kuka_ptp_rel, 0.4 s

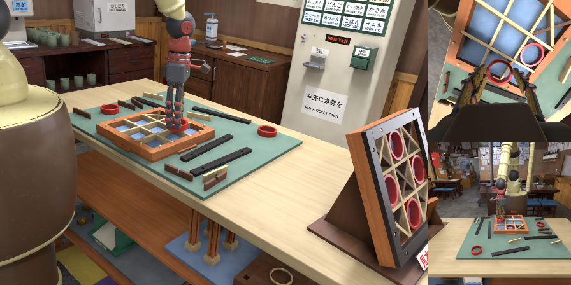R joints 18 7 47 95 0 30 -140, 491 -146 98, 1 0 -100, 85 52 1, 67. Torso joints 282. Base. Camera -249 -889 507, 71 56 -42, 65 -76 8

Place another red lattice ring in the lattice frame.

PTP_REL {A1 0.28, A2 0.39, A3 0.91, A4 0.65, A5 -0.24, A6 -1.43, A7 0.44}
GRIP(59.3)
